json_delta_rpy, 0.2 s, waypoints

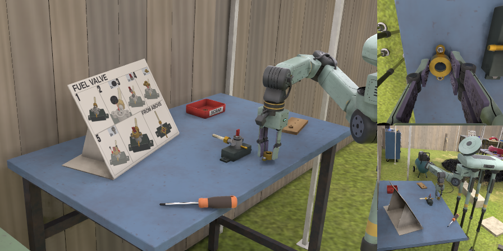R 459 200 35, 0 0 -100, 99 13 0, 32. Base. Camera -384 1311 631, 70 -63 -35, -66 -75 3

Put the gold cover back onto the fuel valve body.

{"arm": {"position": {"x": 1.8, "y": 0.8, "z": 19.7}, "rotation": {"roll": 0.0, "pitch": 0.1, "yaw": 0.0}, "grip": 0.00}, "base": {"forward": -0.1, "left": 0.0, "turn_left": 0.0}}
